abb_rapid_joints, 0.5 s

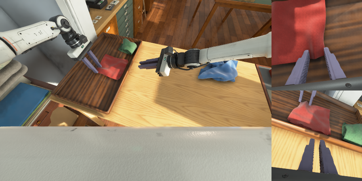R joints 98 35 -134 96 -126 -8 19, 553 -32 72, 38 75 -54, 92 -29 24, 13. L joints 79 36 -90 57 -76 77 -90, 573 236 23, -6 -30 -95, -95 30 -4, 37. Torso joints 353. Base. Head 0 60. Camera 137 0 505, 50 0 -87, 0 -100 0
T_ROB_R: MoveAbsJ [98.3,35.5,-133.9,96.2,-126.4,-8.4,19.4], vmax, fine, tool0;
T_ROB_R: g_MoveTo 12.8;
T_ROB_L: MoveAbsJ [78.9,35.8,-90.4,57.3,-75.6,76.6,-89.9], vmax, fine, tool0;
T_ROB_L: g_MoveTo 37.1;
Set_torso [352.6];
Set_base [0.0,0.0,0.0];
Set_head [0.1,59.9];

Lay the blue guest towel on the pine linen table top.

T_ROB_L: MoveAbsJ [79.1,36.3,-90.3,58.1,-75.7,76.7,-89.5], vmax, fine, tool0;
Set_base [0.0,-0.1,0.0];
